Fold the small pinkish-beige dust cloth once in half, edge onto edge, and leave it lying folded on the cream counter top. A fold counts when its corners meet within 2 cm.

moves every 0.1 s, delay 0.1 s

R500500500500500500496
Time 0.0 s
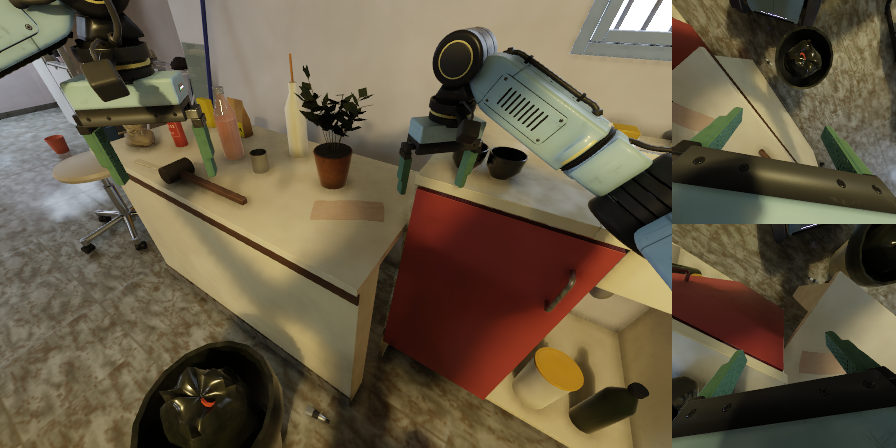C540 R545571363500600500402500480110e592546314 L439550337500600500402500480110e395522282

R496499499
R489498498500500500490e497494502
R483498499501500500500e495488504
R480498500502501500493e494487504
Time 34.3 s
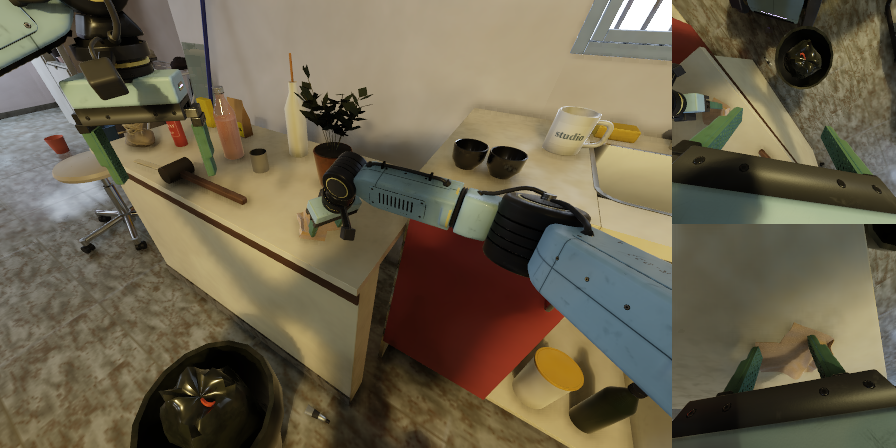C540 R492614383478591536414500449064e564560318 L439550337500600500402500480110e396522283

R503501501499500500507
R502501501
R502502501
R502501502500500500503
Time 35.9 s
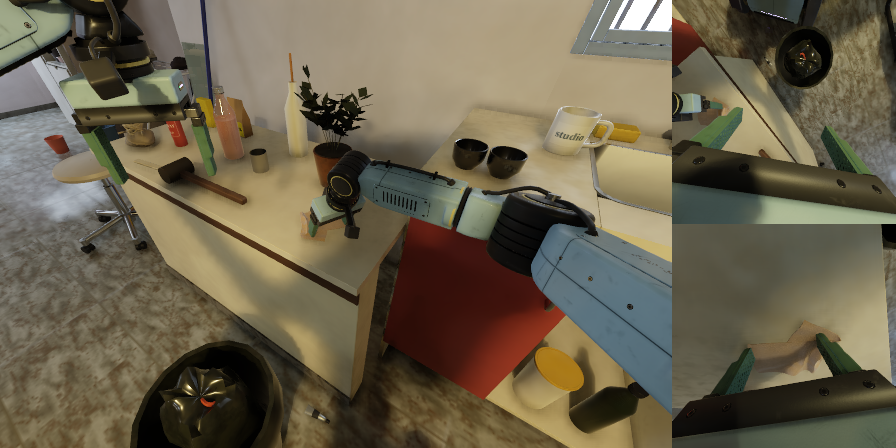C540 R495614384478591537414500449086e565560318 L439550337500600500402500480110e396522283

R502503501499500500500
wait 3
R500501500
R500499500
R501496501
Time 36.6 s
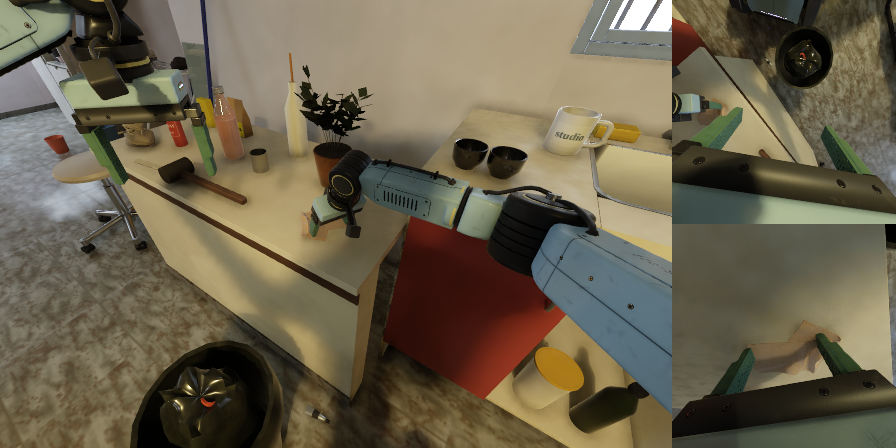C540 R495614384479591536414500449086e565560318 L439550337500600500402500480110e396522283

R501493502500501500500
R501491503500502500500
R501490504500503500487
R502490507499504500500
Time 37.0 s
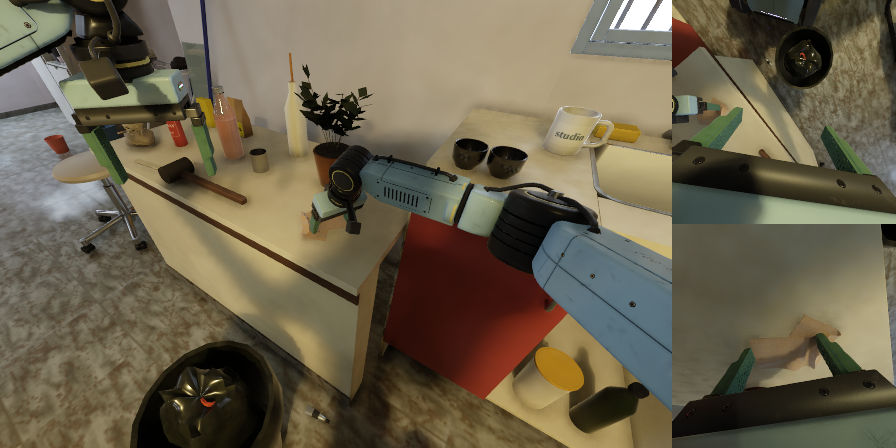C540 R496611385479591536413500451086e565559318 L439550337500600500402500480110e396522283

R503491510499504500477
R504492512500505500500
R504493512500505499487
R503495513499505499500
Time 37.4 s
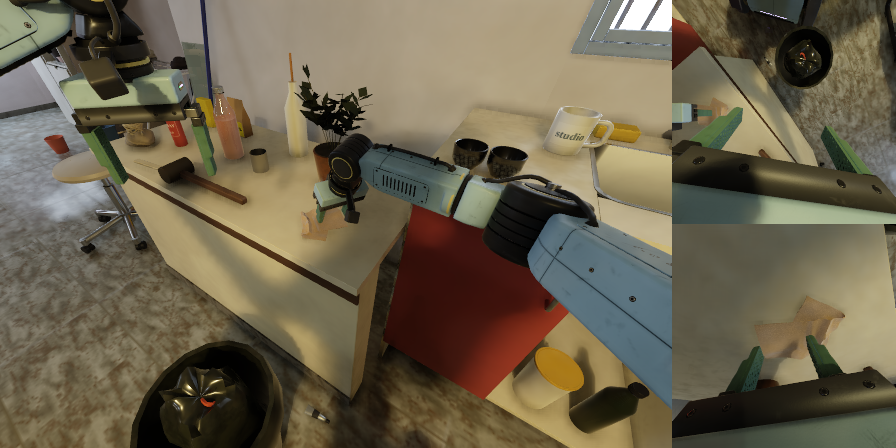C540 R497607389482591537409499458054e562556319 L439550337500600500402500480110e395522282

R503498514499506500488
R503501513500506500500
R503502511500505500487
R502503509500505500500
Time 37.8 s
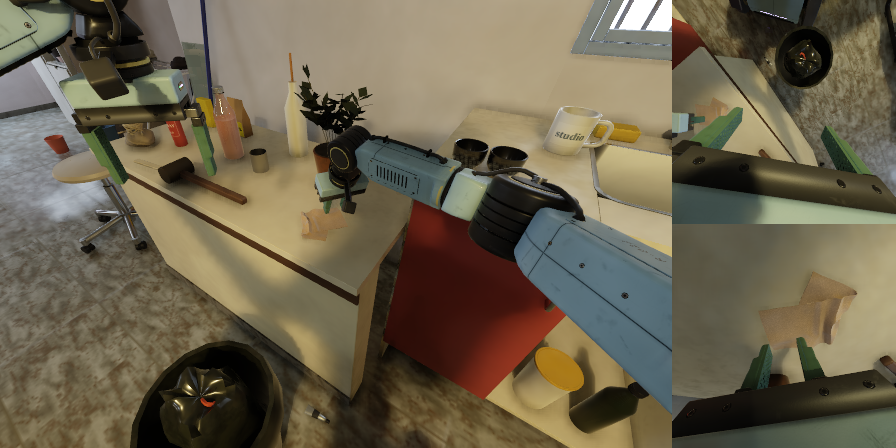C540 R499607394485592537407499464036e558555320 L439550337500600500402500480110e396522282

R503504508500505499500
R502505506500504499500
R501505505500503500500
R501504503499502500500
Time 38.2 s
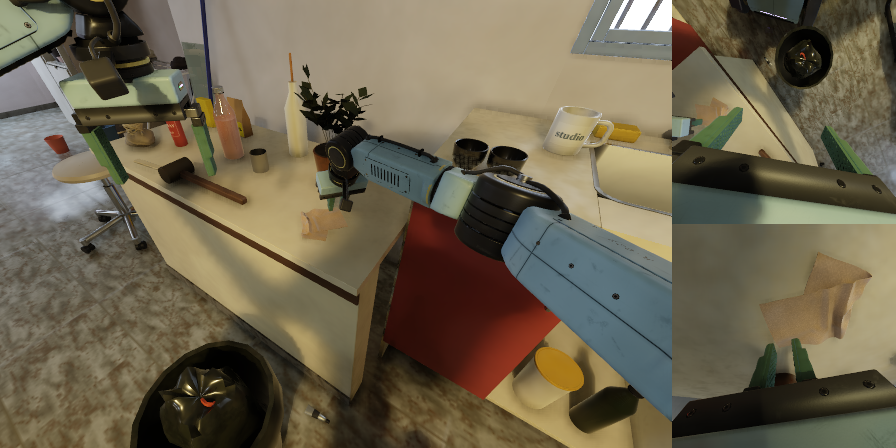C540 R500608398489592537404500471022e553554320 L439550337500600500402500480110e396522282

R500503502
R500501501
hold
hold
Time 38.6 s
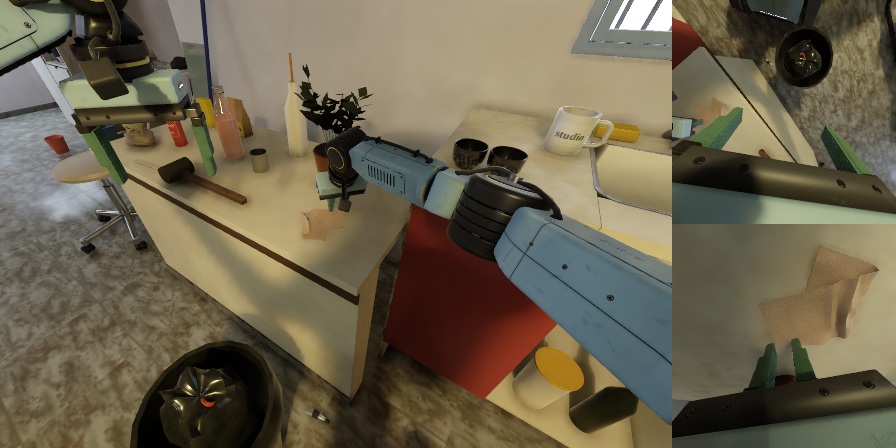C540 R500609399489592537404500473022e551554319 L439550337500600500402500480110e396522282

R500501499
R500504498
R501505498
R501505498
R500504498
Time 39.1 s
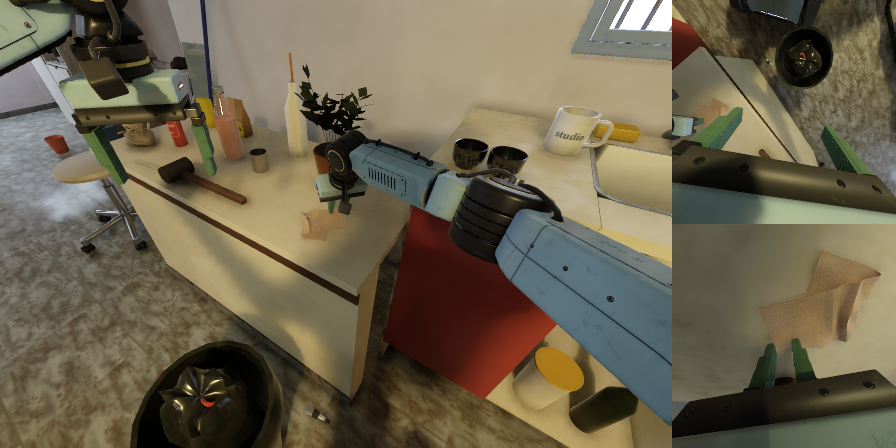C540 R500611398489592537404500473022e552555319 L439550337500600500402500480110e396522282

R500504499
R500504500
R500504500
R500504500
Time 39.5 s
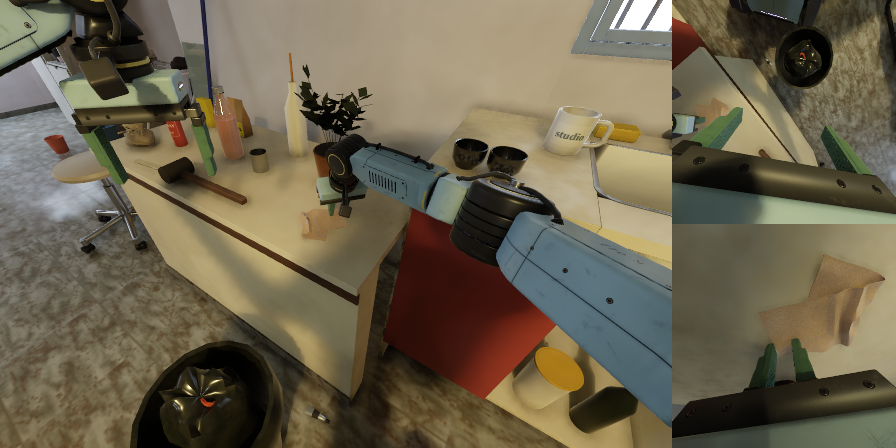C540 R500612398489592537404500473022e552556319 L439550337500600500402500480110e396522282

R500504500
R500504500
R500504500
R500500500
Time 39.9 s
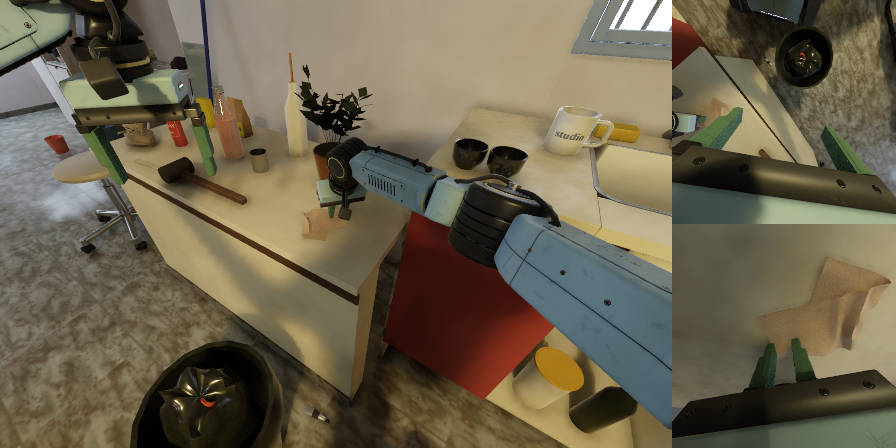C540 R500614398489592537404500473023e551557319 L439550337500600500402500480110e396522283

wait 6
R500501500
R500502500
R500503500
R500504500
hold
R500503500500500500495
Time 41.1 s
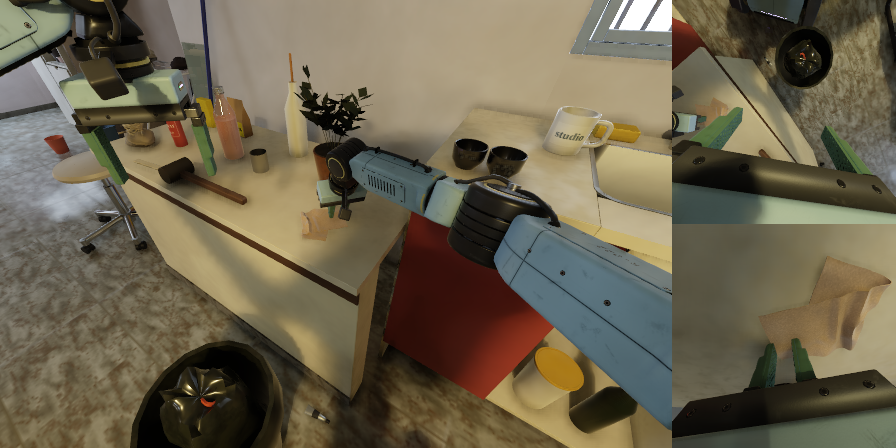C540 R500614398489592537404500473023e551557319 L439550337500600500402500480110e395522283

hold
R500504500
hold
R500504500500500500495
R500503500
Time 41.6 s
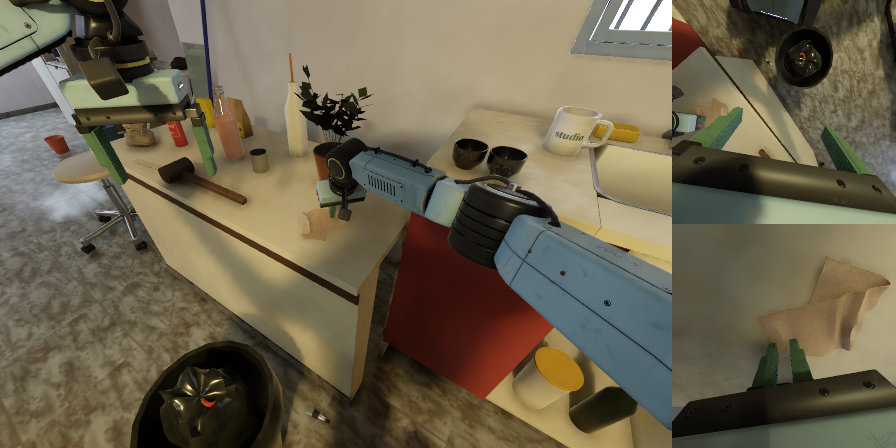C540 R500614398489592538404500473013e551557319 L439550337500600500402500480110e395522283

R500503500499500500497
R500504500
hold
R500503500
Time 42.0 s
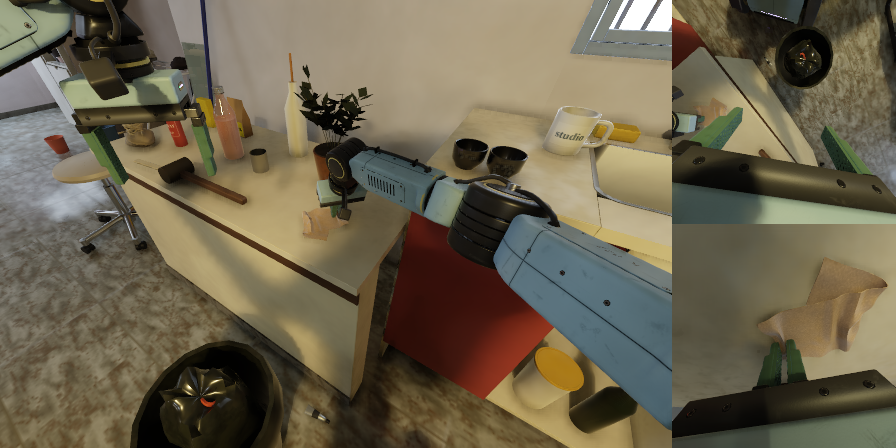C540 R500614398489592537404500473009e551557319 L439550337500600500402500480110e395522283

hold
hold
hold
hold
R500504500
hold
hold
R500503500
hold
hold
hold
hold
R500504500
hold
hold
hold
R500503500
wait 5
R500504500
hold
hold
hold
R500503499
hold
hold
R500504500
hold
hold
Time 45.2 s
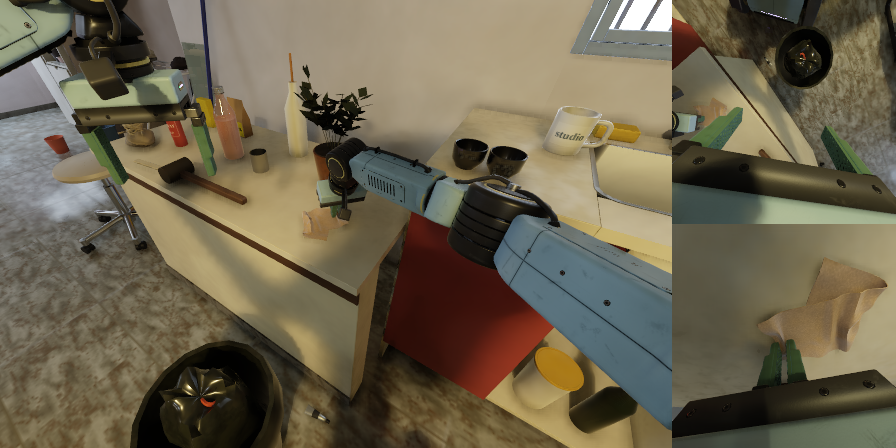C540 R500614398489592537404500473009e551557319 L439550337500600500402500480110e396522283

R500503500
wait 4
R500504500
hold
hold
R500503500
hold
hold
hold
R500504500
hold
R500503500500500500497
hold
hold
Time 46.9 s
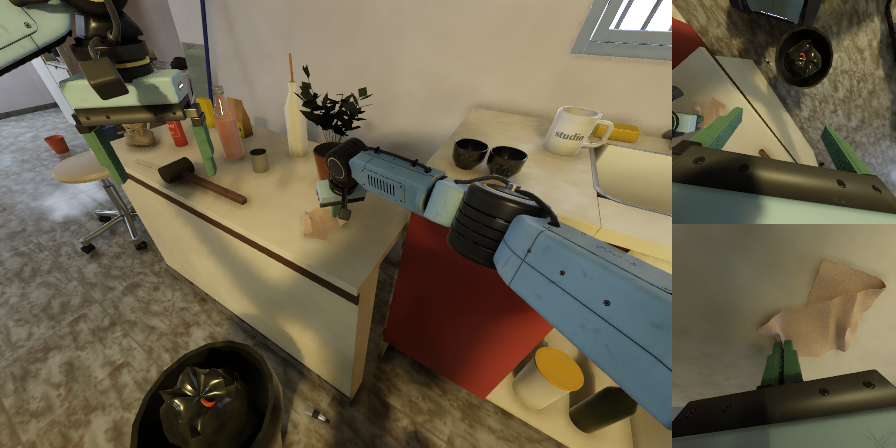C540 R500614398489592537404500473003e551557319 L439550337500600500402500480110e395522283

R500504500500500500505
R500504500500500500495
hold
hold
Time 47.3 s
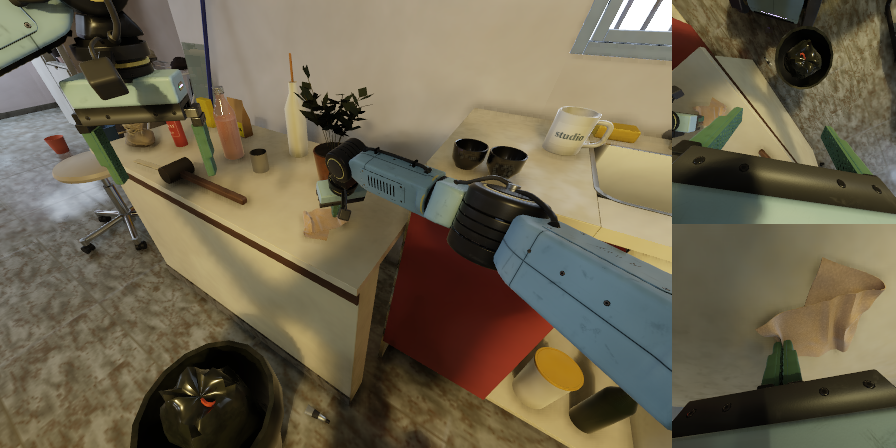C540 R500614398489592538404500473002e551557319 L439550337500600500402500480110e396522283

hold
R501503500
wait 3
R501503499499501500500
R500502499
R500499499500502500500
R499496498500502501500
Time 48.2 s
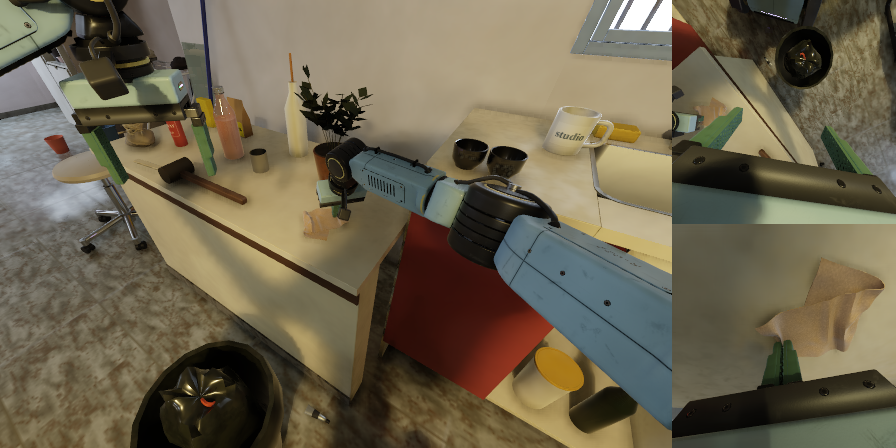C540 R500614398489592537404499474002e551557319 L439550337500600500402500480110e395522283

R497492497500503501500
R497489497500504501500
R495488497501504502500
R495488496500504502500
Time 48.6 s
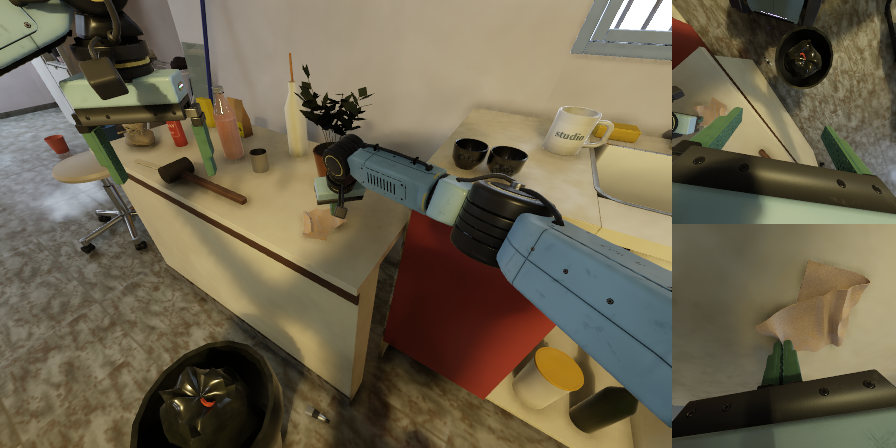C540 R498610397490592538402498479002e553556319 L439550337500600500402500480110e396522283

R493488495500505502500
R490487495500506502500
R489487495500506502500
R487486495501505502500
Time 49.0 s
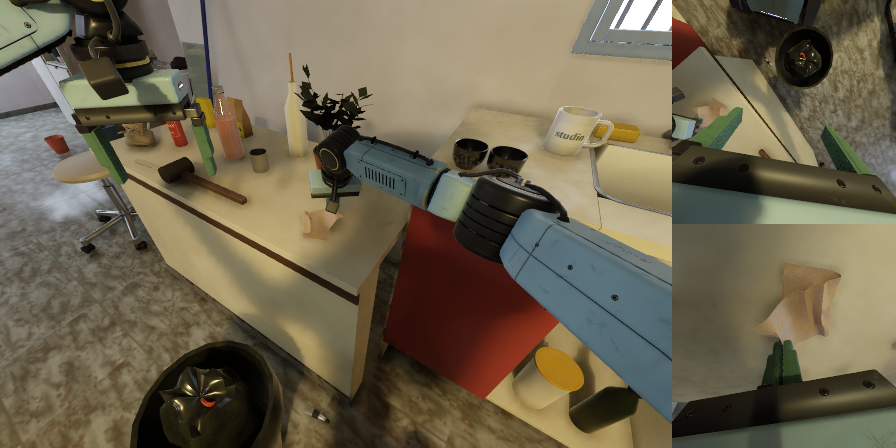C540 R496606395490591539401495485002e553555319 L439550337500600500402500480110e396522283

R487487494501506502500
R486488494500506503500
R484489495500506503500
R483490496500506502500
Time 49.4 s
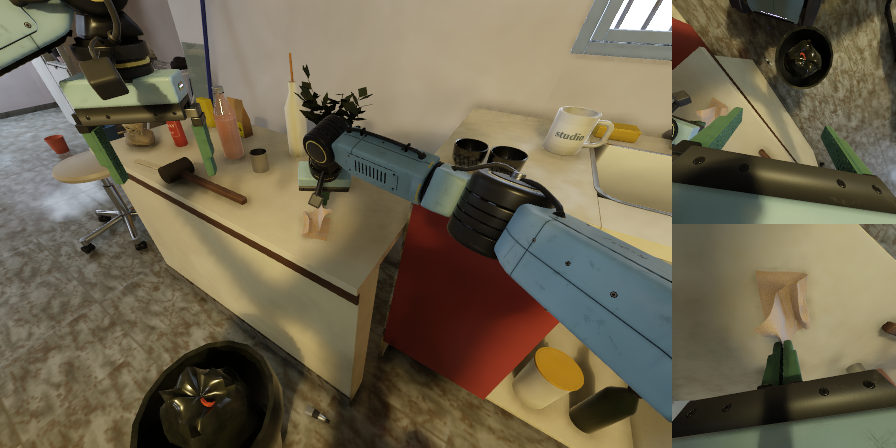C540 R489599392490591541401491495002e549553320 L439550337500600500402500480110e396522282

R483491497500506502500
R483492497501506503500
R484494498501506502500
R484496498500506502500
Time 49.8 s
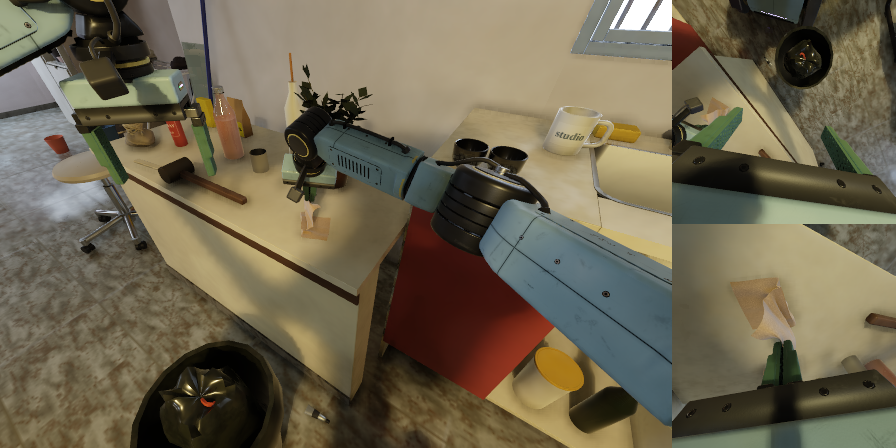C540 R482596391490590542401488503002e544551319 L439550337500600500402500480110e396522282

R484497499500505502500
R485498500501505502500
R487499500501504502500
R489500500500504501500
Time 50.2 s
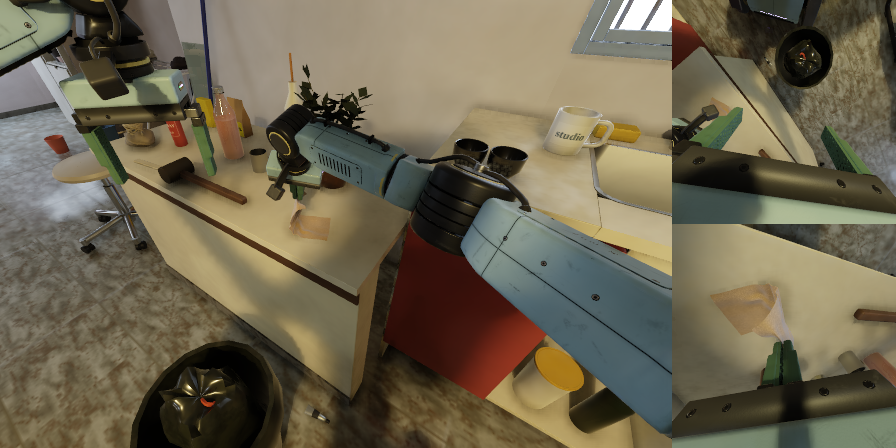C540 R475594390491590543402485511002e536549318 L439550337500600500402500480110e396522282

R491500501500503501500
R492500501501502501500
R495501501501502501500
R497501501
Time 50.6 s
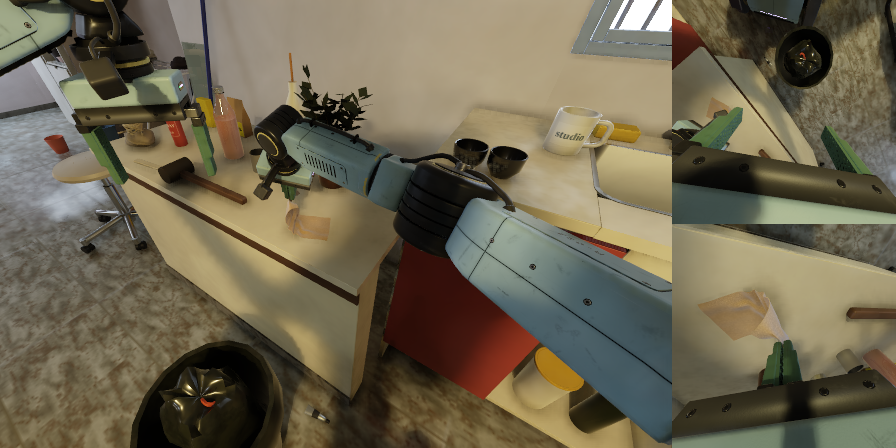C540 R471594390492589544403483516002e530548316 L439550337500600500402500480110e396522283

hold
R499500500
hold
hold
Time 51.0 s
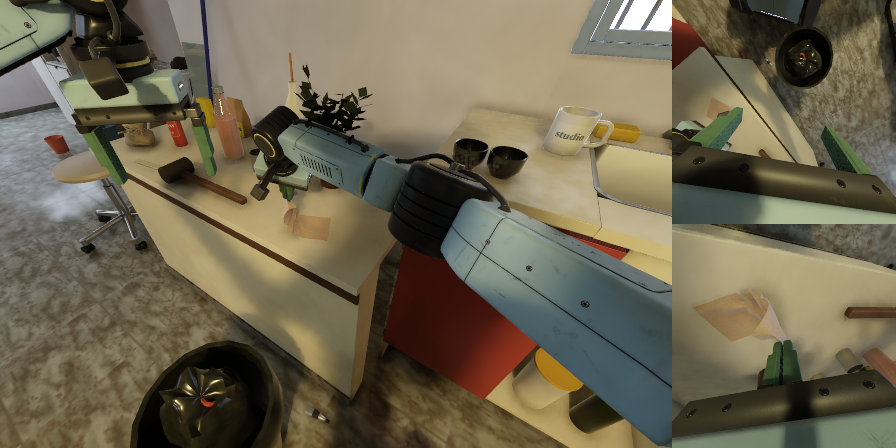C540 R470594391492589545403483516002e529548316 L439550337500600500402500480110e395522282

R501500500
R503500500
R505500499499500500500
R506500498499500499500
R508501497
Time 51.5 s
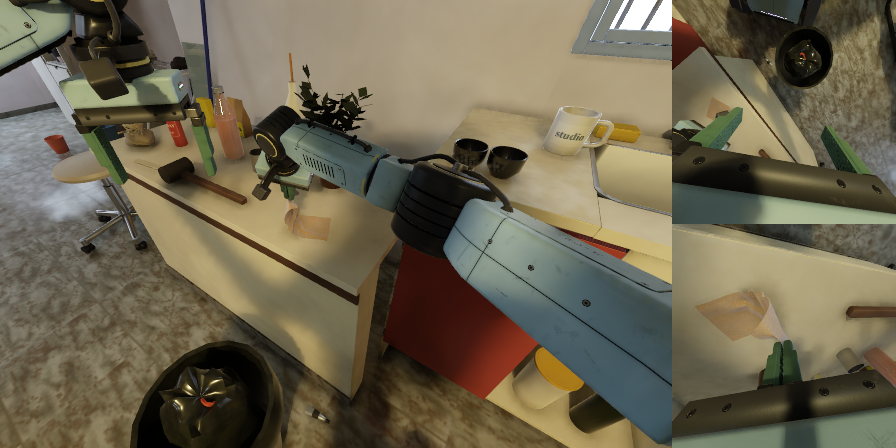C540 R472594390492589544403483516002e532549316 L439550337500600500402500480110e395522282

R510501498499500498500
R512502498e511498505
R511502498499500498500e512499503
R513503498499500498500
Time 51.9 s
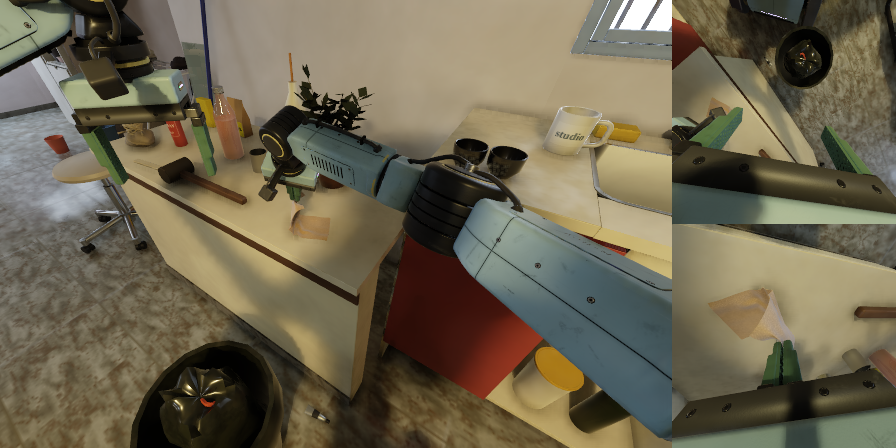C540 R475595389494590543402486516002e535549317 L439550337500600500402500480110e396522282

R514504498499500498500
R514506498499501498500
R513507498499501497500
R511508497499500497500
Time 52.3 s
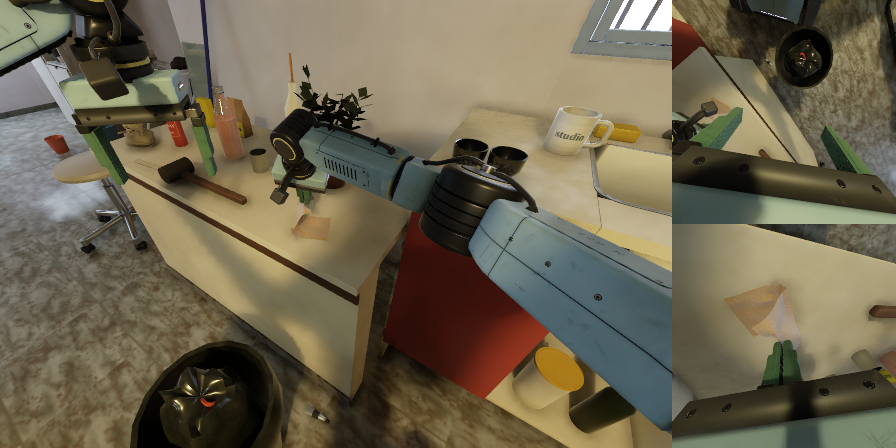C540 R481597389497591542402489517002e541551319 L439550337500600500402500480110e395522282

R512509497499500497500
R511510497499500498500
R510510498499500498500
R509510499499500497500
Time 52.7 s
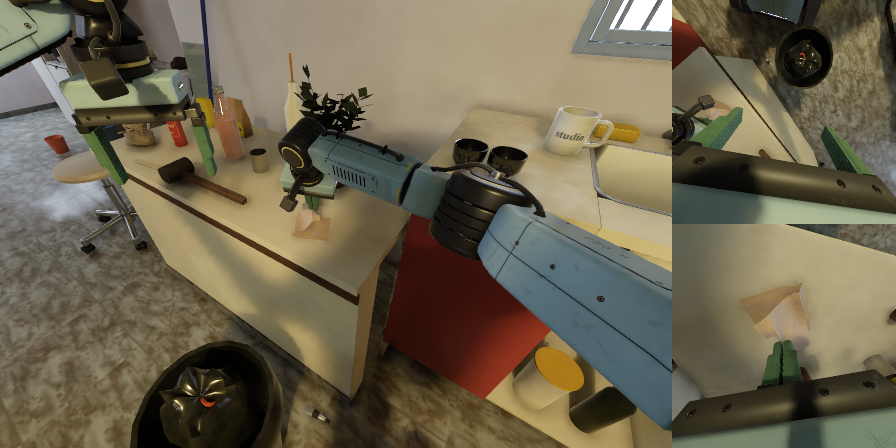C540 R487601387501591541402493517002e545553319 L439550337500600500402500480110e395522282

R507511498499500497500
R506511498499500498500
R505511499499500498500
R504509499
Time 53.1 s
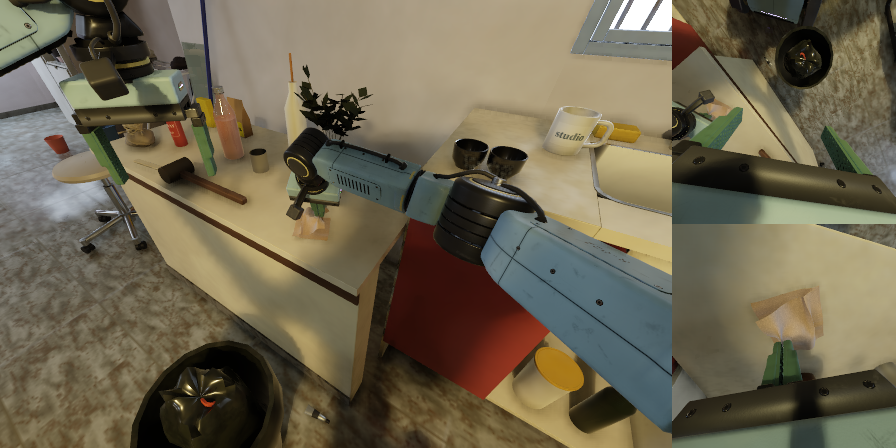C540 R490606387504592539401497517002e546556319 L439550337500600500402500480110e395522282

R503508499500500499500
R502507500499500498500
R502506500
R500504500
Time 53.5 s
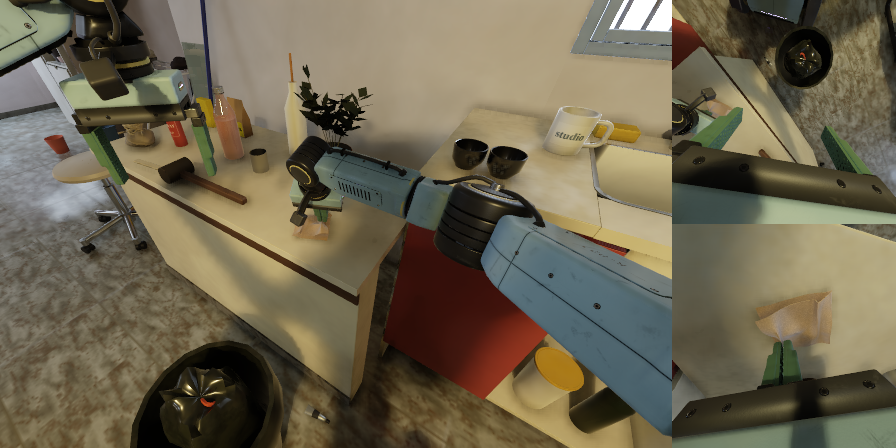C540 R491609386506592538401500517002e545557318 L439550337500600500402500480110e395522282

R501503500
hold
hold
hold
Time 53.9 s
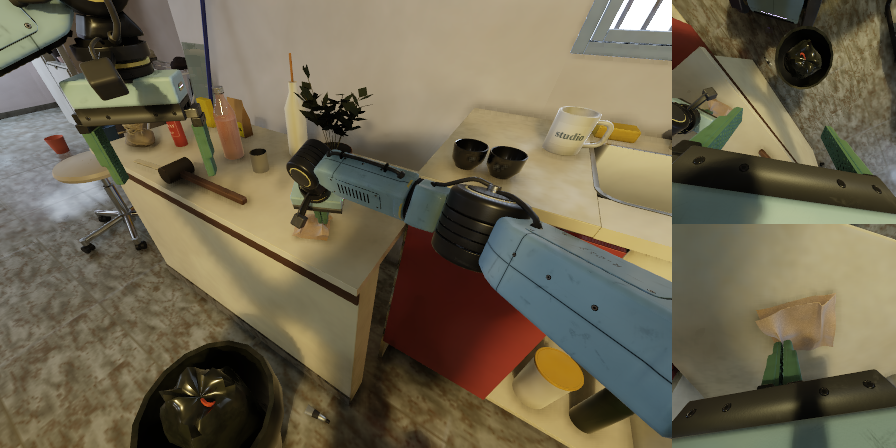C540 R492610386506592538401500517002e545557318 L439550337500600500402500480110e396522282

R500501500
R499502500
R499504500
R499504500
R500504500
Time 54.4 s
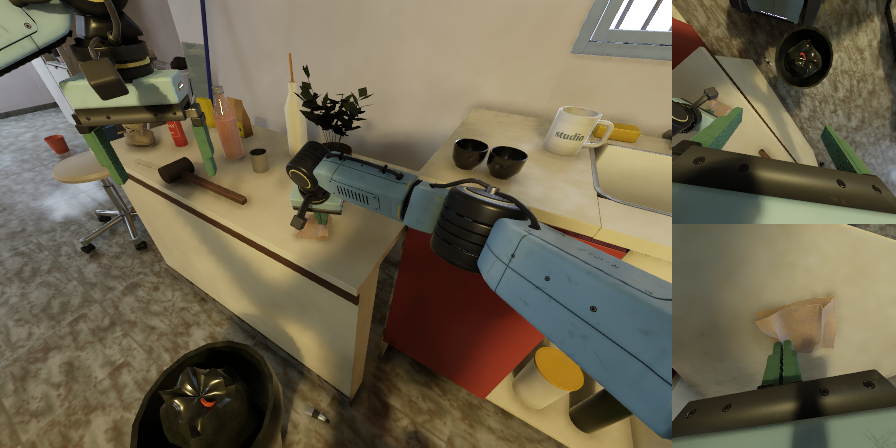C540 R491612386506592538401500517002e545558318 L439550337500600500402500480110e396522282

R500504500
R500504500
R500504500
R500504500
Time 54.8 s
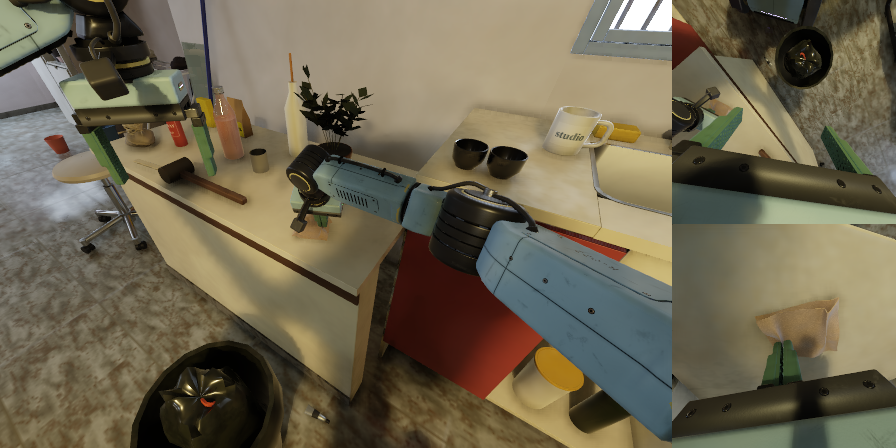C540 R491613386506592538401500517002e545558317 L439550337500600500402500480110e396522282

R500504500
R500504500
R500500500
hold
hold
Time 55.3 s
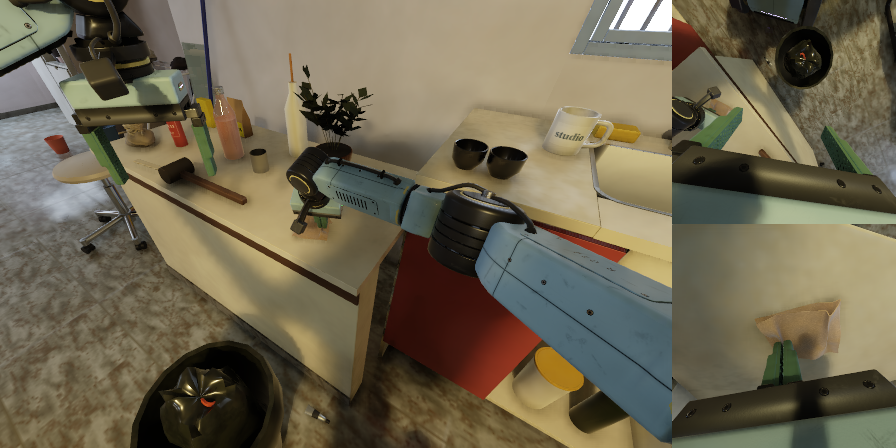C540 R491614386506592538401500517002e544559317 L439550337500600500402500480110e395522283

hold
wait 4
R501501500500500500514
R501501500500500500506
R501500500500500500508
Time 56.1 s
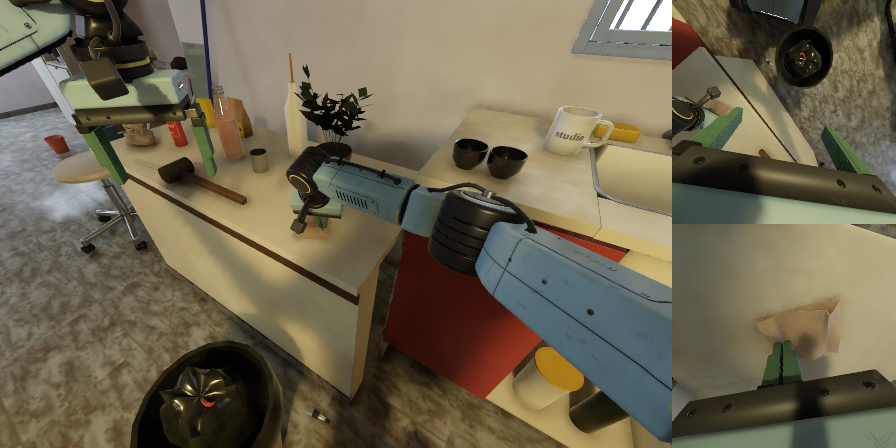C540 R491614386506592538401500517008e545559317 L439550337500600500402500480110e396522283

R501501500
R501501500500500500503
R501501500
R501501500500500500503
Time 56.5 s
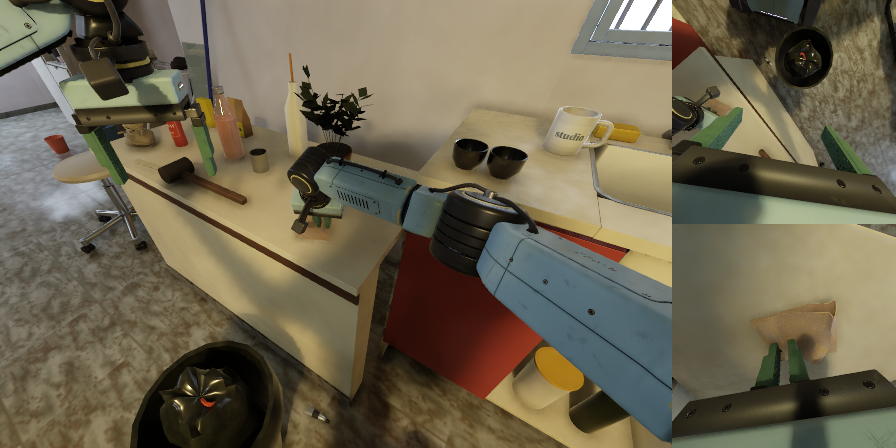C540 R492614386506592538401500517012e545559317 L439550337500600500402500480110e396522283

R501502500
R501502500500500500504
R501501500
R502501500500500500503
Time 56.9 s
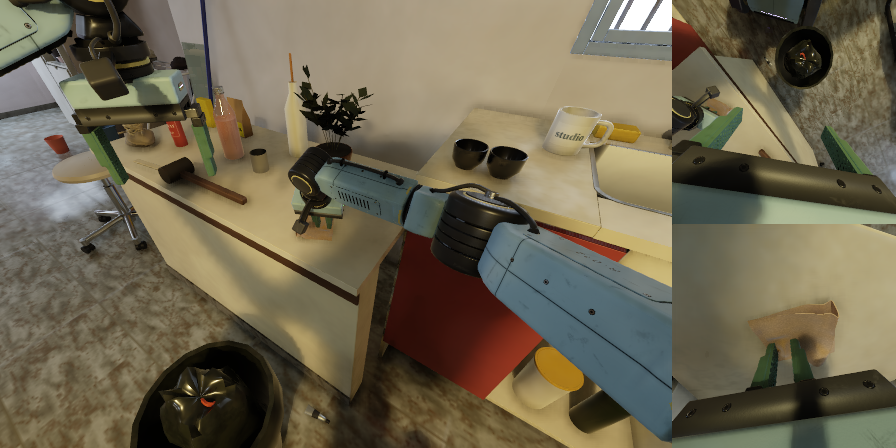C540 R492614386506592539401500517019e545559318 L439550337500600500402500480110e396522283

hold
hold
R500502500
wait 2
R500499500
R500496500
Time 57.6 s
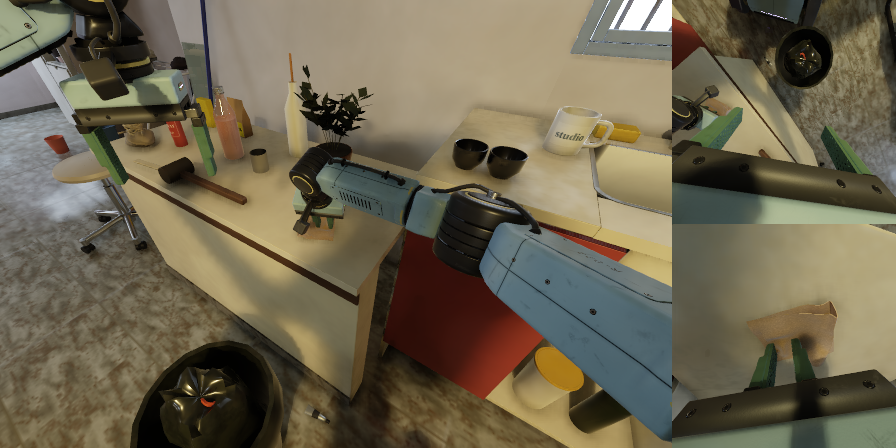C540 R492614386506592539401500517022e546559318 L439550337500600500402500480110e396522283

R500491500
R499487500
R498484500
R497483501499499500508
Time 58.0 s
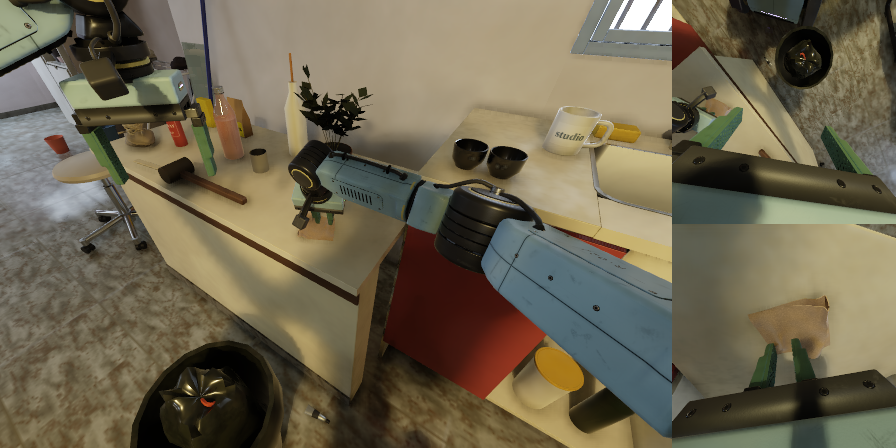C540 R492609386506592539401500517022e547557318 L439550337500600500402500480110e396522282

R496484500498497500500
R495486499498496500511
R493487499498496500500
R493488500497495500508
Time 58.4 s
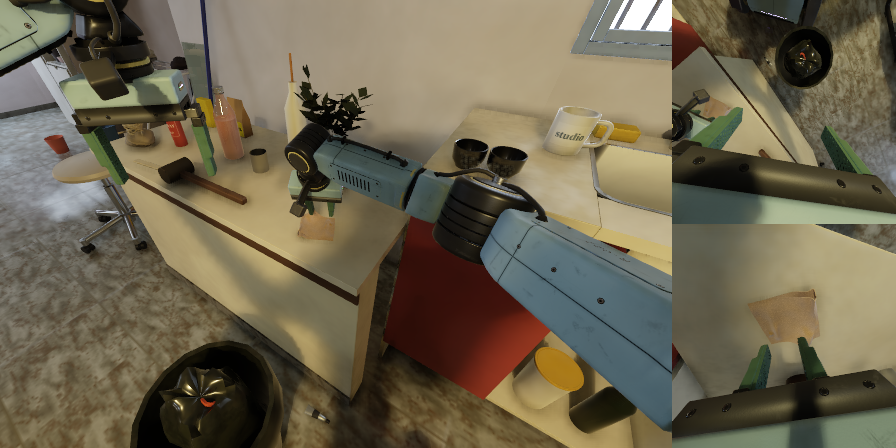C540 R490603386504593536401500512039e546554319 L439550337500600500402500480110e395522282

R493491499497495500500
R494493499497495500509
R494495498497495500500
R495497498498496500500
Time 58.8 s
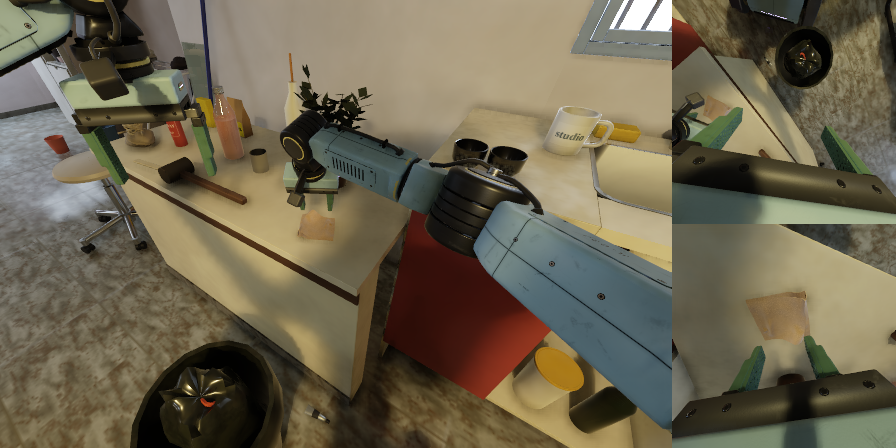C540 R487599386502595532400500505056e543551319 L439550337500600500402500480110e395522282

R497499499499498500500
R498500500499499500500
R499500500499499500500
hold
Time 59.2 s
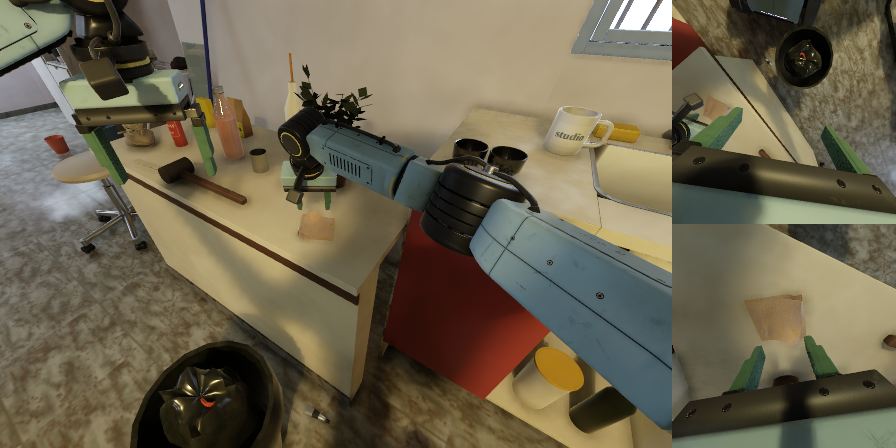C540 R486599385501595530400501501056e541550319 L439550337500600500402500480110e395522282

hold
R500500501501497501503
R499500501501494501500
R499500501501491501495
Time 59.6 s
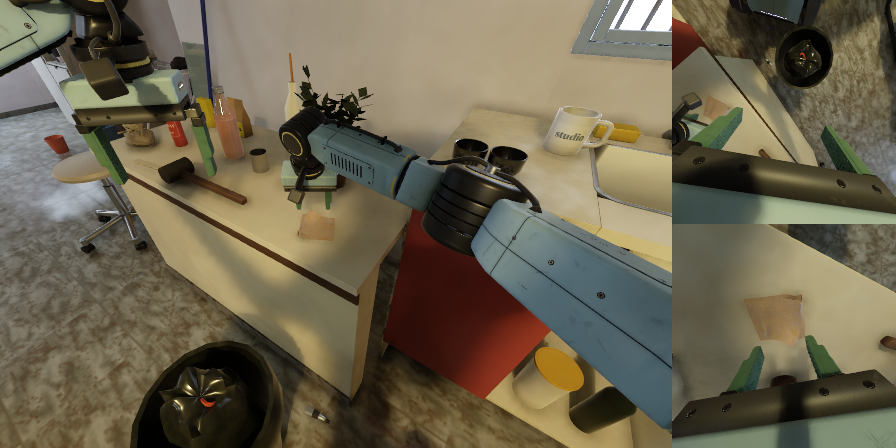C540 R486599385498595531400500496059e542551319 L439550337500600500402500480110e395522282

R498500501501490501494
R498501501502489501500
R497501501502487501500
R498501501502486502500
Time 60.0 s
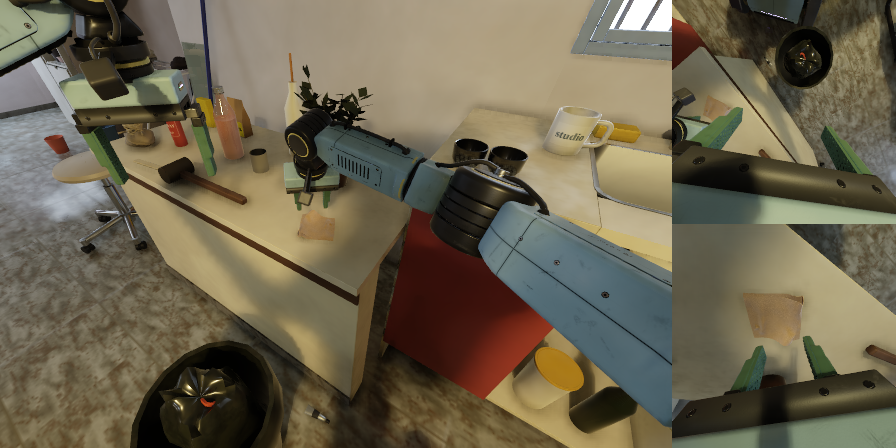C540 R485599386492594532402499479053e545552319 L439550337500600500402500480110e395522282

R497501502502485502500
R497501502502484502500
R497501502502484502500e509500501
R497502501503484502500
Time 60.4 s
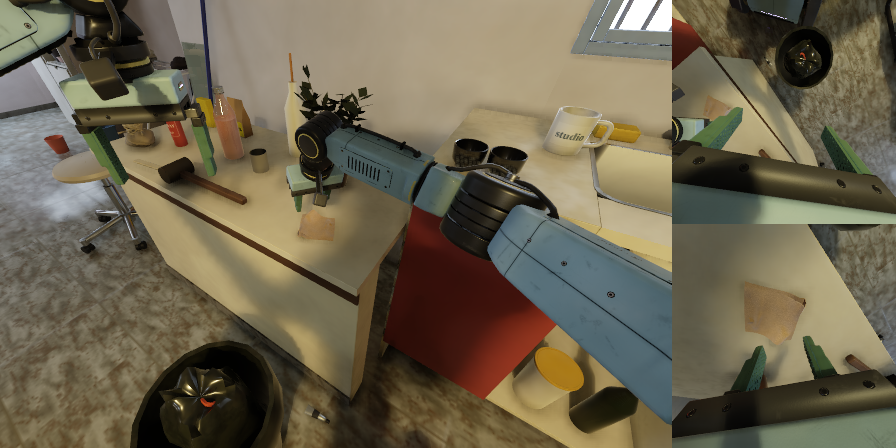C540 R484599387482593532409497459053e548553319 L439550337500600500402500480110e396522282

R497501501503483502500
R497502500502483502500
R497502501502483502500
R497503502503483502500
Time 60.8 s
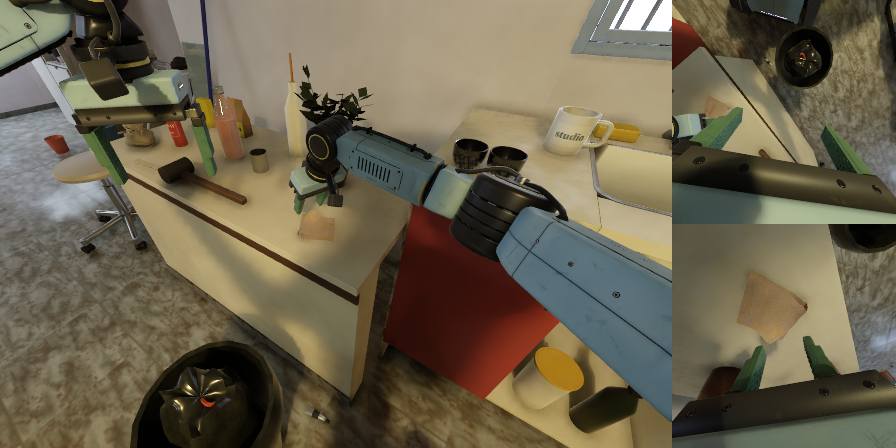C540 R482600387472591530422496437053e552554320 L439550337500600500402500480110e396522282

R497503501503484502500
R497503500502484502500
R497502500502485502500
R497502501502486501500
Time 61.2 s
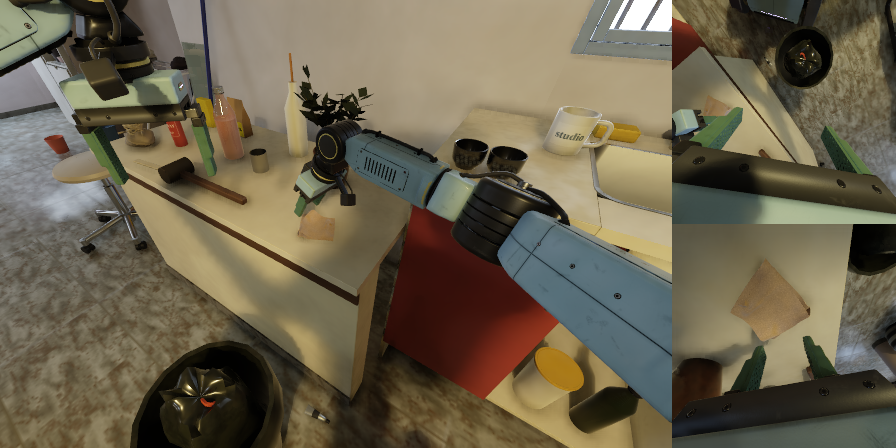C540 R481601387462589525440497420053e553556319 L439550337500600500402500480110e395522282

R497503501502487501500
R497503501502488502500
R499503500502489501500
R499503500501491501500
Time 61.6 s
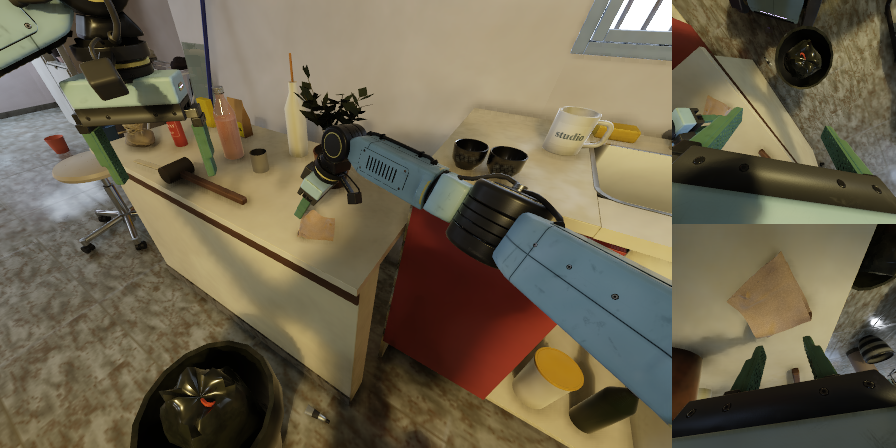C540 R480603388455587519459499409053e551557319 L439550337500600500402500480110e395522282

R498504500501493501500
R499507500501496500500
R500508500
R500508500
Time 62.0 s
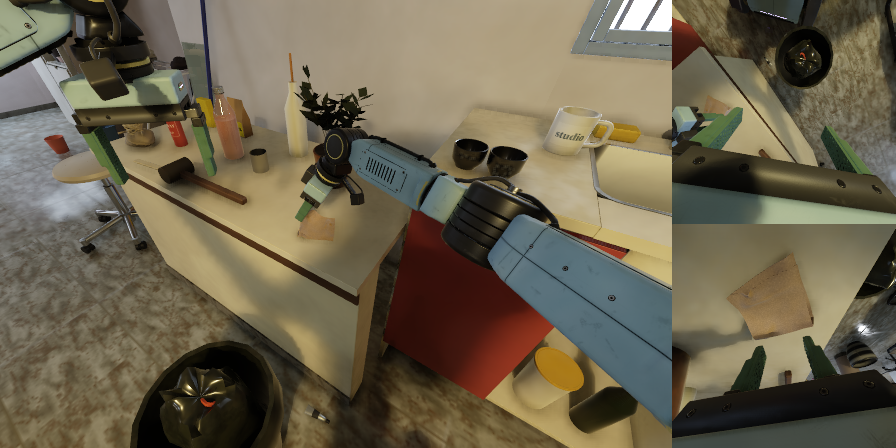C540 R479605388454587517466500406053e550557318 L439550337500600500402500480110e395522282

R500508500
R500508500
R500507500
R500506500
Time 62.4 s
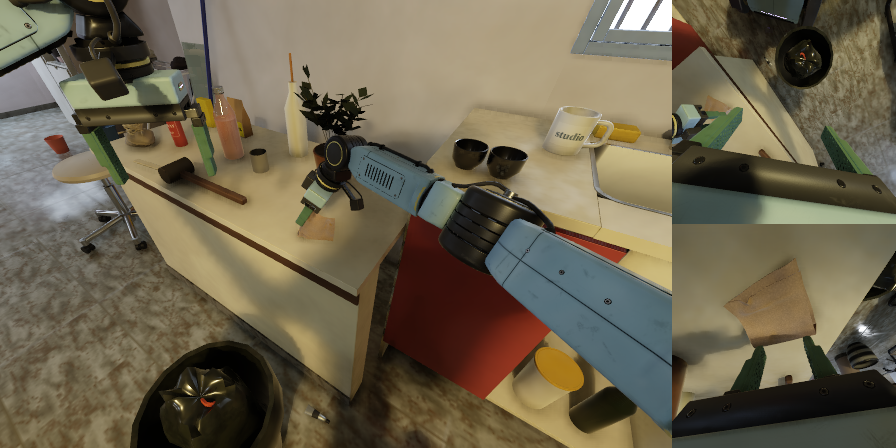C540 R479608388454587517465500406053e549559318 L439550337500600500402500480110e395522282

R500505500
R500504500500500500497
R500503500500500500509
hold
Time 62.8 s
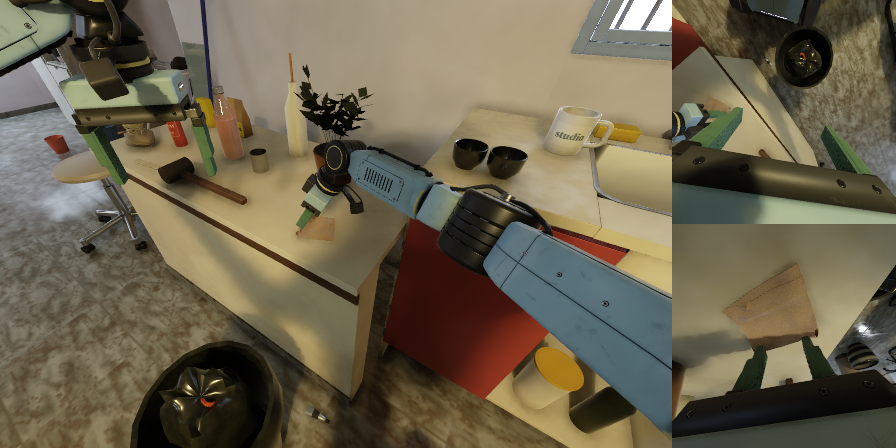C540 R479610388454587517465500406050e549560318 L439550337500600500402500480110e396522282

hold
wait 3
R500501500
R501502500
R501504500
